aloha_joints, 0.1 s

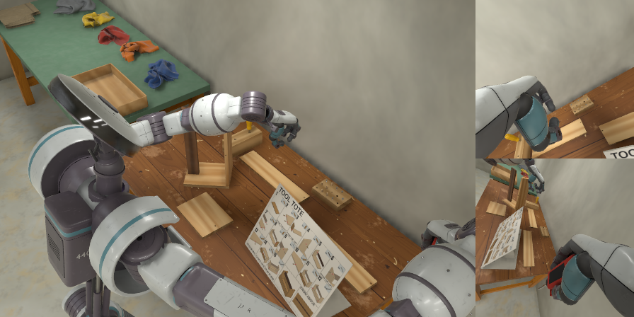R joints 114 80 -93 80 119 -75 -52, 635 -616 455, -1 -1 -100, 64 77 -1, 34, tips 7 29 151, 30 80 153, 7 88 154. L joints 73 29 -52 109 33 -96 54, 737 48 387, 9 0 -100, -100 0 -9, 6, tips 24 -39 134, 27 -77 135, 9 -55 93. Torso joints 541. Base. Camera -249 -894 1500, 47 58 -66, 77 -64 -1
[1.282, 0.505, -0.903, 1.902, 0.569, -1.682, 0.946, 0.05, 0.024, -0.039, 0.134, 0.027, -0.077, 0.135, 0.009, -0.055, 0.093, 1.988, 1.396, -1.617, 1.388, 2.072, -1.315, -0.914, 0.29, 0.007, 0.029, 0.151, 0.030, 0.080, 0.153, 0.007, 0.088, 0.154, 0.541, 0.000, 0.000, 0.000]

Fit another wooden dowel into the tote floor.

[1.266, 0.479, -0.927, 1.837, 0.522, -1.610, 0.930, 0.05, 0.024, -0.039, 0.133, 0.026, -0.077, 0.135, 0.008, -0.055, 0.094, 1.989, 1.395, -1.617, 1.388, 2.072, -1.316, -0.914, 0.16, 0.020, 0.076, 0.134, 0.030, 0.053, 0.141, 0.007, 0.068, 0.147, 0.541, 0.000, 0.000, 0.000]
